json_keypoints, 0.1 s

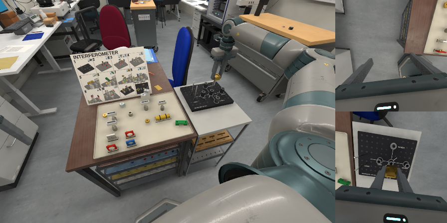R 565 -638 898, 1 0 -100, -26 -97 -1, 36. L 561 329 937, 0 0 -100, -1 -100 0, 128. Camera 123 -42 1338, 58 -34 -74, -50 -86 0
{"right": {"points": [564.0, -639.0, 1017.7, 571.8, -611.5, 897.8, 557.6, -665.4, 897.5]}, "left": {"points": [561.4, 329.1, 1057.4, 561.0, 255.2, 937.4, 561.9, 403.2, 937.5]}}

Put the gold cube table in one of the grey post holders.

{"right": {"points": [563.4, -639.6, 992.6, 570.0, -617.4, 872.7, 558.4, -661.3, 872.5]}, "left": {"points": [561.3, 329.4, 1057.4, 560.9, 255.4, 937.4, 561.8, 403.4, 937.5]}}
